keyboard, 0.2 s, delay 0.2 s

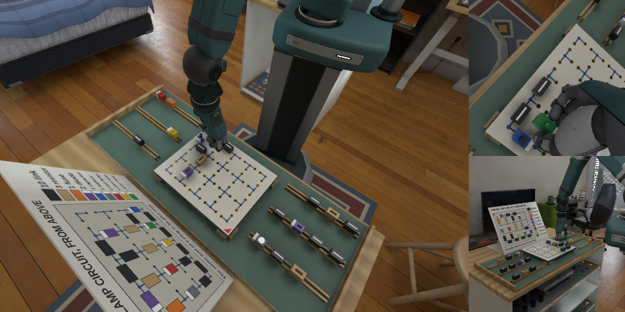R -60 492 419, -44 80 41, 59 60 -54, 11, tips 18 48 121, 23 73 100, 5 75 105. Base. Camera 599, 4 83 56, 100 -5 0

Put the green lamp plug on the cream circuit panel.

> d5 f2 s5 q2 x11
